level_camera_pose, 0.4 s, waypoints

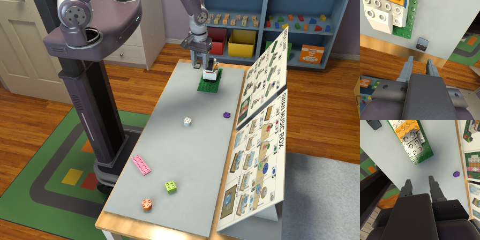R 44 701 1054, 1 100 0, 84 -1 -55, 46. L 45 786 1297, -2 100 0, -99 -2 15, 37. Base. Camera 873, -4 70 71, 100 6 0
R511675514501600500584499445046 L511697574498600500401498515037 B500500500

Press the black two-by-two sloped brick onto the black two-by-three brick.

R496680488500600499547499412046 L511697572495600500402495520037 B500501500
